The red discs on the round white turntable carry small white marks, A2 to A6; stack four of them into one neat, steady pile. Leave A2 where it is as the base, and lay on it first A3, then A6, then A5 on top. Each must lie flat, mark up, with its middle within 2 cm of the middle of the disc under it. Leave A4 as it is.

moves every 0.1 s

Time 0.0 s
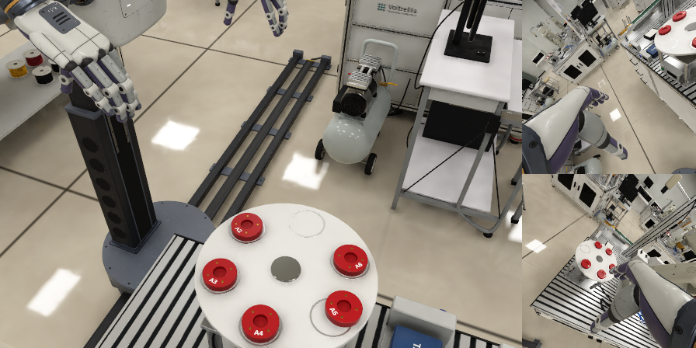C543 R441592393500600500592500460096t515488623i521606624m504606625r487607622l472604602e344576415 L495611486500600500408500540096t515512623i521394624m504394625r487393622l472396602e513560569

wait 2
Ri501500500r500489501l500498501
Ri502500500m501500500r500458494l502476507
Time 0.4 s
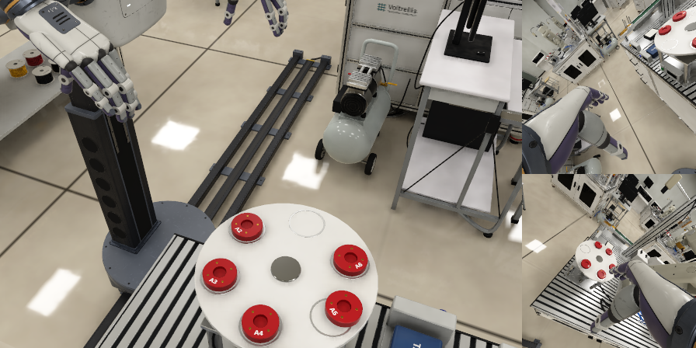C543 R441592393500600500592500460096t515488623i521606624m504606625r487605622l472604602e344576415 L495611486500600500408500540096t515512623i521394624m504394625r487393622l472396602e513560569

Rm502500500r502436467l506446496
Rm502500500r503448447l507438468
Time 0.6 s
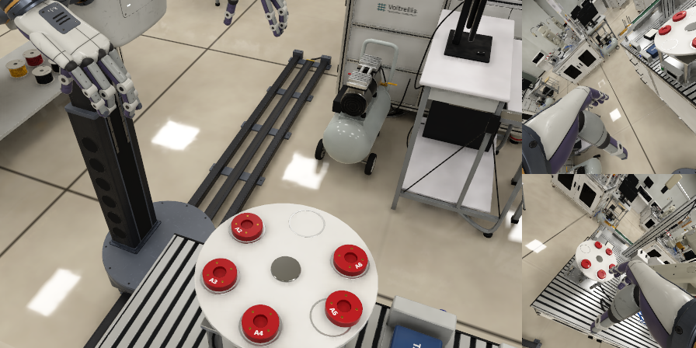C543 R441592393500600500592500460096t515488623i523605624m505606625r488564615l474579609e344576415 L495611486500600500408500540096t515512623i521394624m504394625r487393622l472396602e513560569

Ri501500500r502477454l504461454
Rr501496475l502488462
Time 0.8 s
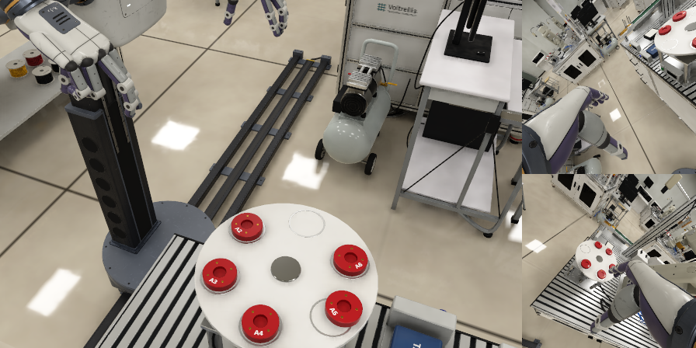C543 R441592393500600500592500460096t515488623i523606624m506606625r490540574l478538577e344576415 L495611486500600500408500540096t515512623i521394624m504394625r487393622l472396602e513560569

Rr500500493l500501483
Rr500500498
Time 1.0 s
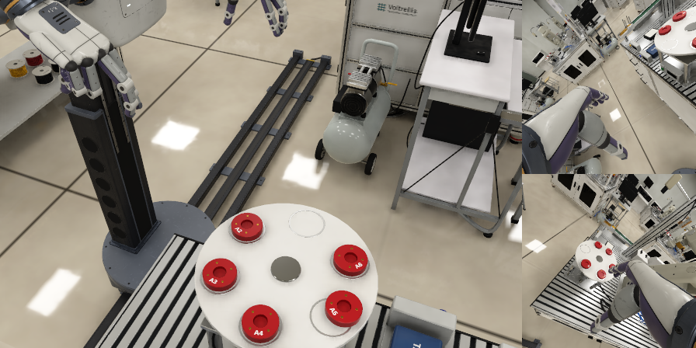C543 R441592393500600500592500460096t515488623i524605624m506606625r490540568l478539562e344576415 L495611486500600500408500540096t515512623i521394624m504394625r487393622l472396602e513560569

Rr500500498 B500497503
Rl501500499 B500489510
